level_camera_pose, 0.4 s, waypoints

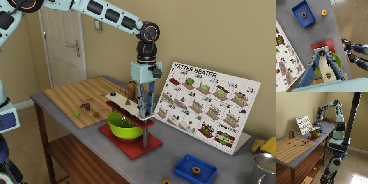R 29 376 719, 0 100 0, -79 0 -61, 23. Base. Camera 559, 0 39 92, 100 0 0
R507594430500600500421500439023 B500500500

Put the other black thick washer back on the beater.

R507594430500600500421500439042
